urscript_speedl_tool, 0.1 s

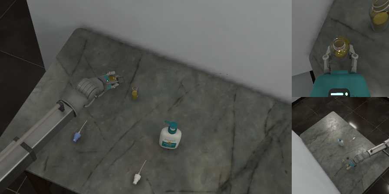R -44 1317 889, 47 58 66, 33 58 -74, 35. Camera 1379, 6 85 52, 100 -7 0

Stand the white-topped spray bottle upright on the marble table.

speedl(in_tool([-0.028, -0.014, -0.012, -0.19, 0.17, -0.40]), a=5)
rq_move(163)
